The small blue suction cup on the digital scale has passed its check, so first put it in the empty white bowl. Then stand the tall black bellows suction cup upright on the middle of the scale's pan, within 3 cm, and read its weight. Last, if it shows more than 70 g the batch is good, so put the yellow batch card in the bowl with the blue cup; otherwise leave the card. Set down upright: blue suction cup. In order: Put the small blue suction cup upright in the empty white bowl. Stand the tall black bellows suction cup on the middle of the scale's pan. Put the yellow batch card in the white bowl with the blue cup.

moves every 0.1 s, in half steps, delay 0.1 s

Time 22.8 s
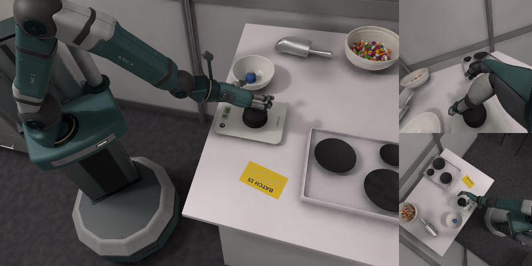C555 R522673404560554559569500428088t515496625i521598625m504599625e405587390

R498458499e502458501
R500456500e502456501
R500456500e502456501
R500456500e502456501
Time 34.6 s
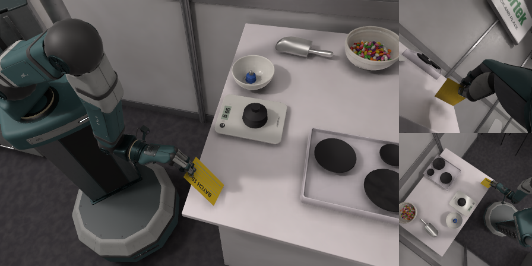C555 R472686347569567471561425474000t515540623i521551625m504553624e432586359

R500500500
hold
R508492509501498498500
R521482526499492496500
R536466545501486492500
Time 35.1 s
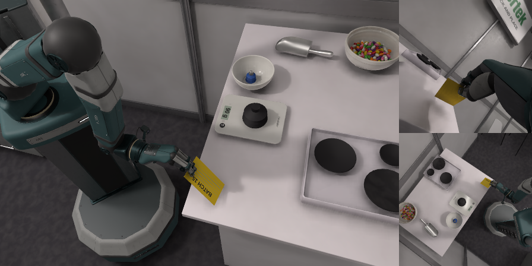C555 R472686347569566472561425474000t515540623i521551625m504553624e431585360

R549452562501482490500
R556448573502480488500
R558448580502478488500
R555454588504476487500
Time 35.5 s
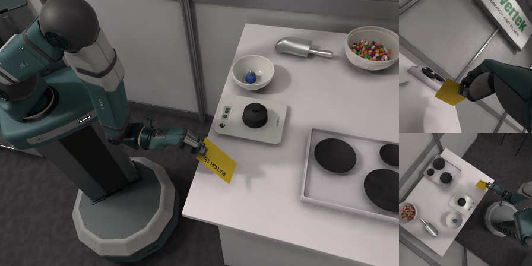C555 R482677359576562480559421481000t515540623i521551625m504553624e430578369

R551460595504476487500
R543470600504476489500
R537478605504476489500
R531490609506474489500
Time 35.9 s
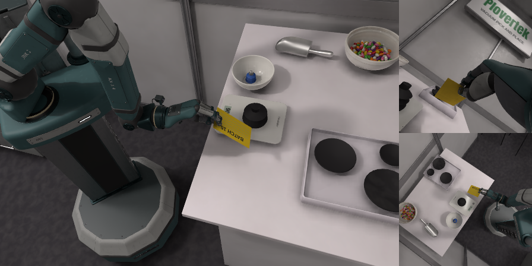C555 R493668378583555495554417488000t515540623i521551625m504553624e429575381

R526498614506474489500
R521502614506474489500
R519504614506476489500
R519504614506476489500m500497499
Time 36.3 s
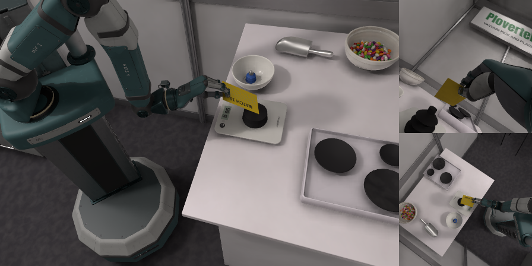C555 R498667401587549512550413494000t515540623i521551625m504553624e432578392

R519506614507476492500
R520512612507476492500
R521524608507478492500
R524546594504482493500
